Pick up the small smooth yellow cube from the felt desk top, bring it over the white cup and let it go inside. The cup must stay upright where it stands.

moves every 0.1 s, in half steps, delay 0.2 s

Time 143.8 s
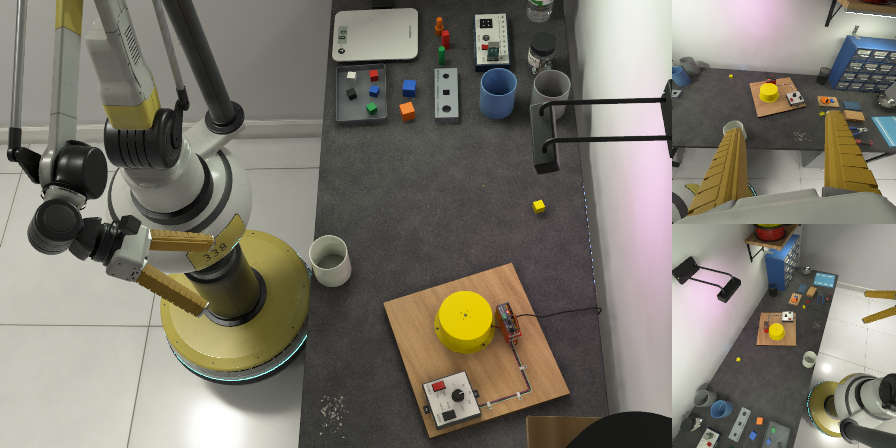C561 R412791384580560491506477403111e372712491

hold
R500506500
R500518500e500518500
R500536500e500536500
R500548500e500544498
R500552500e500542494
R500548500e500542498
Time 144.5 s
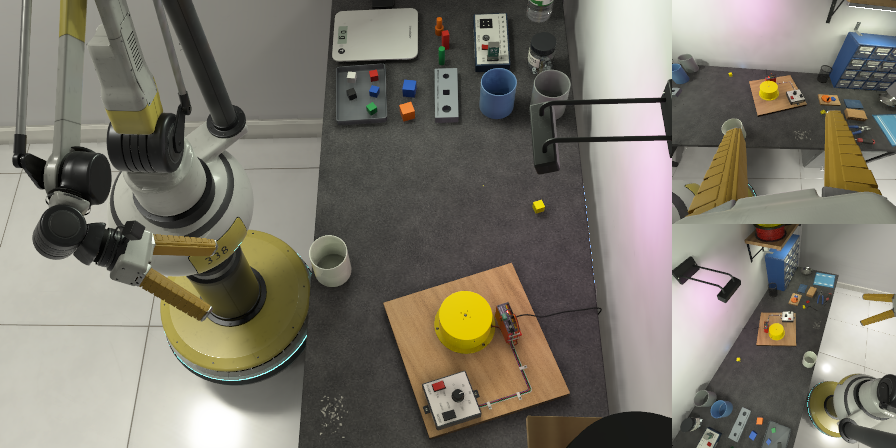C561 R412798384580560491506477403111e372718490

R500542500e500542500
R500532500e500542506
R500518500e502534510
hold
hold
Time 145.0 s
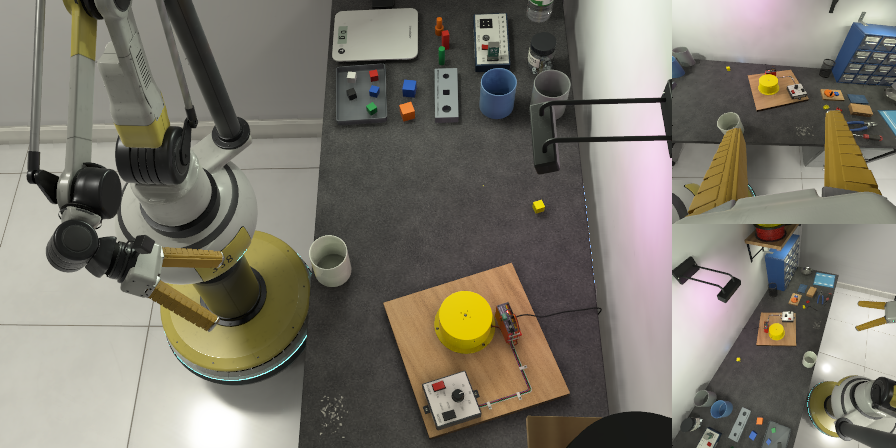C561 R412807384580560491506477403111e372729491

hold
hold
R528512509502498500460
R559524519504494502460
R583534530506492502460
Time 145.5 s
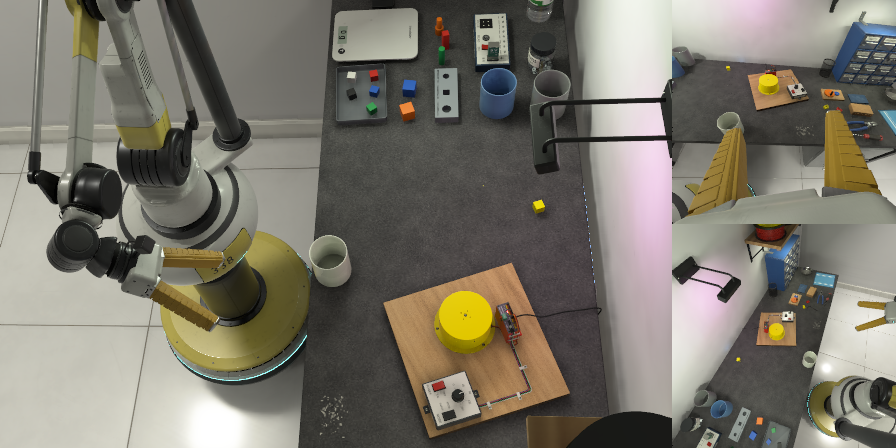C561 R414808384580560491506477403111e372729491

R588536536508494502460
R592534541506494502465
R596534543506494502500
R596534545506494502500
R594534545506494502500
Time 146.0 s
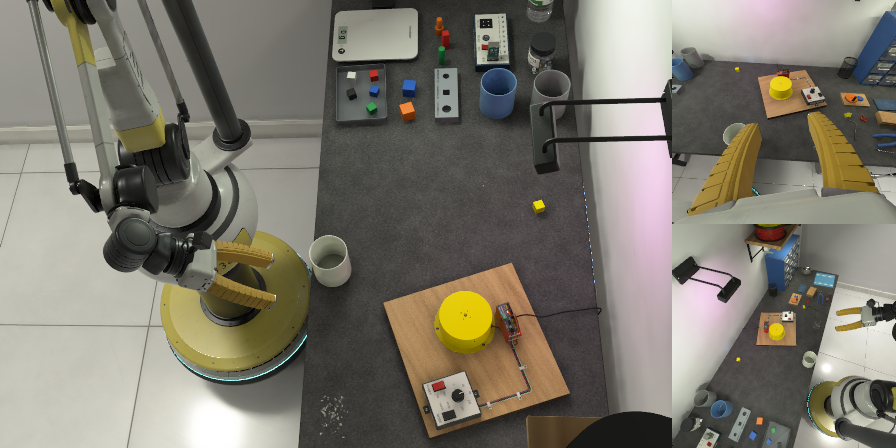C561 R438817394578563500513484402053e364728487

R594532547506492502500
R596532547506492500500
R594530547506494500500
R594530549506496500500
R596530551504496502500
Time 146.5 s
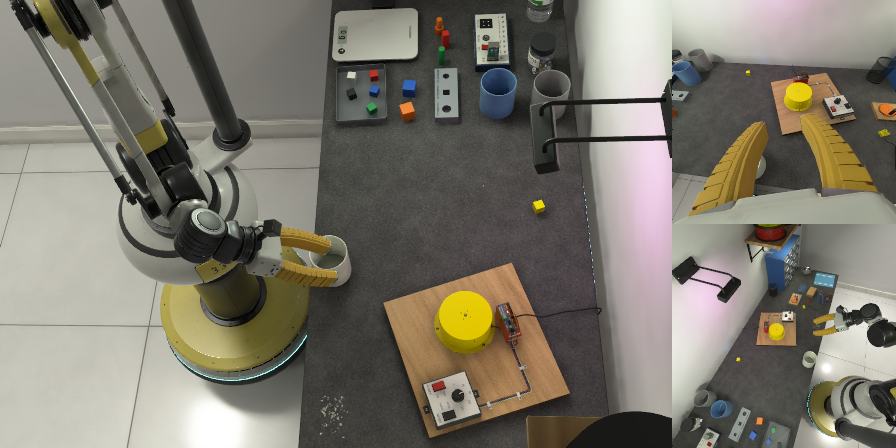C561 R463826406576564508519489403051e364726474

R594530549504494502500
R594530549506494500500
R596530549506496500500
R596530551504496500500
R592530551504496500500
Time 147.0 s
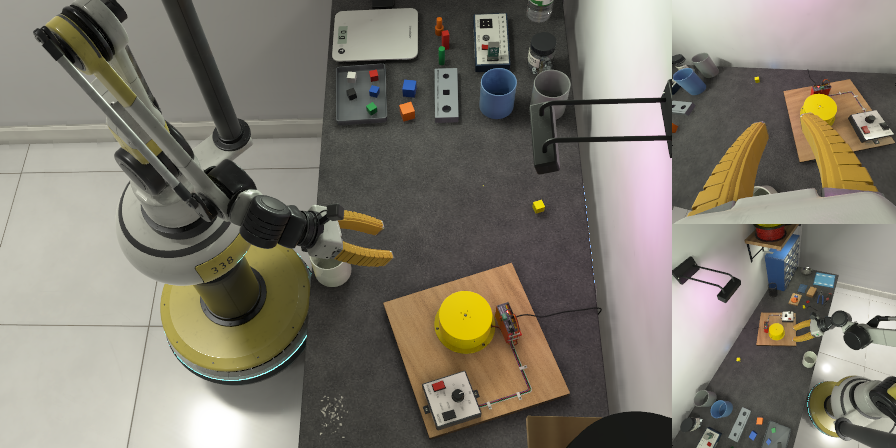C561 R489835419574565514523494403051e377726460

R594532551504496500500
R594532551504496500500
R592530551504498500500
R594530553504498500500
R592534553504498500500
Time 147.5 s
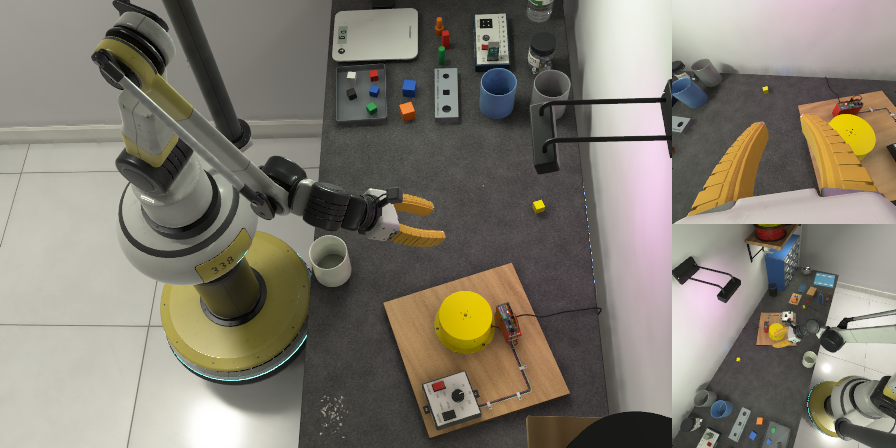C561 R513843433574565518526497403051e396731453

R590536552504498500500
R590540550
R590544550502498498500
R584550548
R582556548
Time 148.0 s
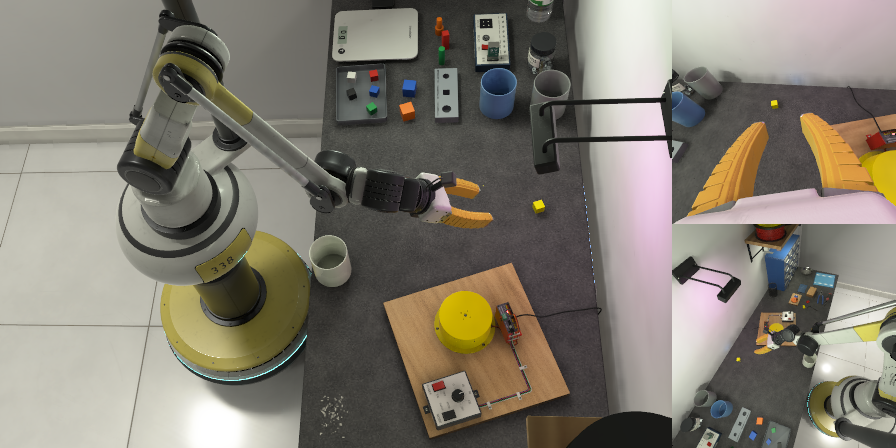C561 R537853447573565521527500404051e417740453

R580562548
R576564546
R566556539
R552546533
R531528520
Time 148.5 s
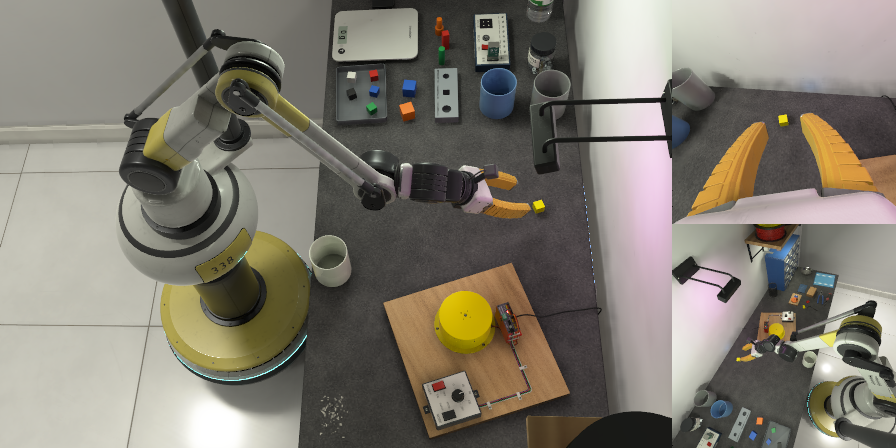C561 R557869459573565521528500404051e437755456

hold
hold
hold
R512518501
R522538503502500498500
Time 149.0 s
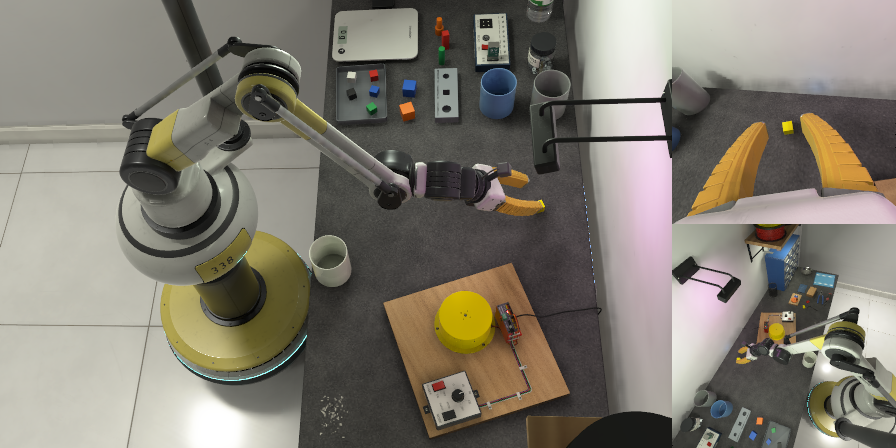C561 R561872461573565521528500404051e440759457

R530554505
R530556505
R524546505
R516530505
R506514502
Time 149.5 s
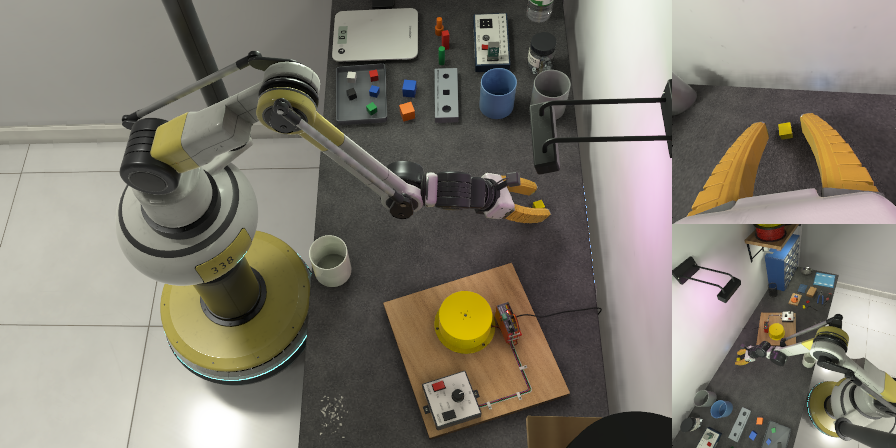C561 R568885462574564522528500404051e449771457

R502504500
hold
R500500500500500500460
R500500500500500500460
R500500500500500500460
hold
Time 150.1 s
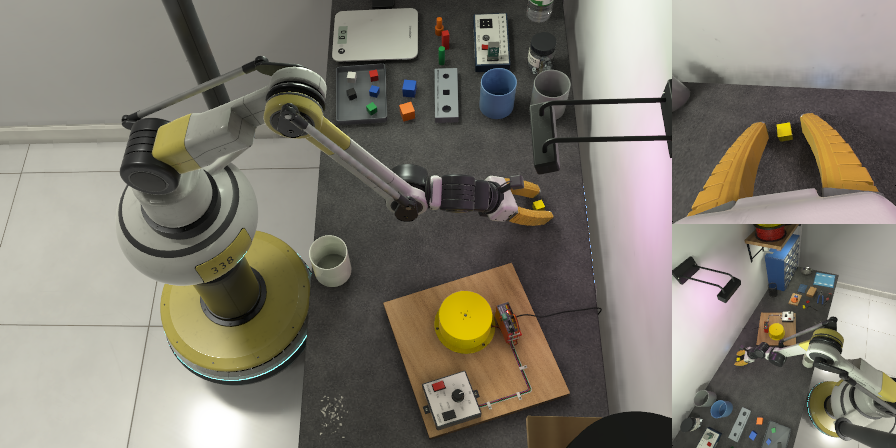C561 R569886463574564522528500404051e450772457

R500500500500500500468
hold
hold
hold
hold
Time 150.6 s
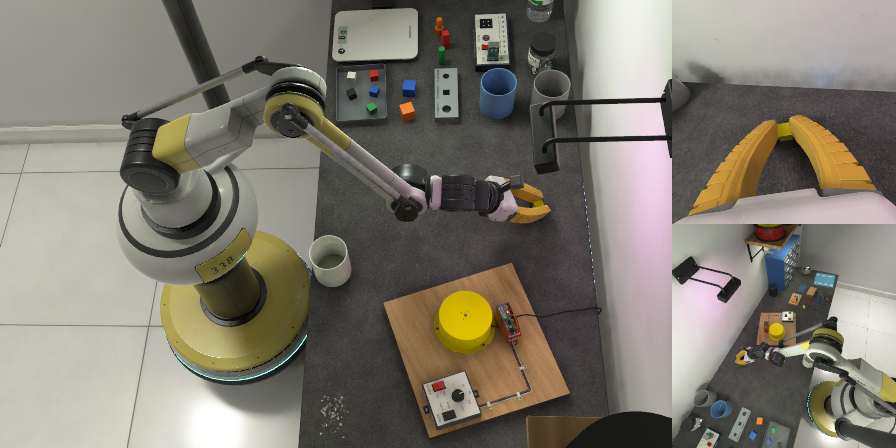C561 R569886463574564522528500404018e450772457

hold
hold
R494474498500498500500
R482446495500496502500
R458430490498492504500
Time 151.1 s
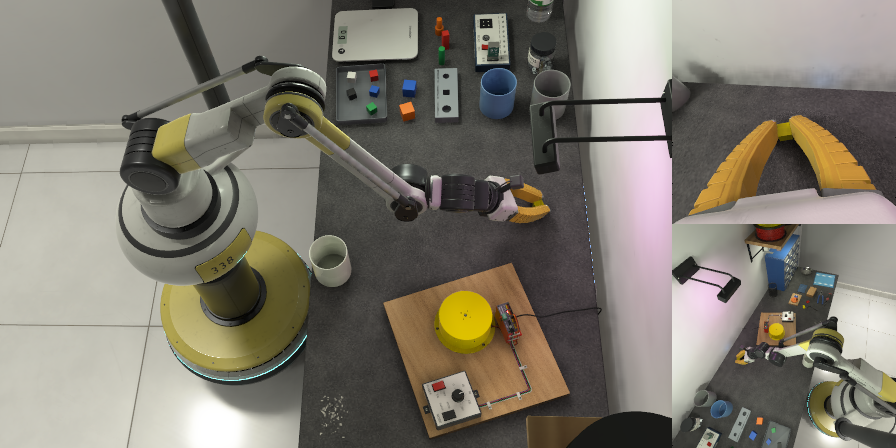C561 R569886463574564522528500404017e449771457

R443432485498490504500
R437444483500488502500
R443460485500490502500
R464480492500494502500
hold
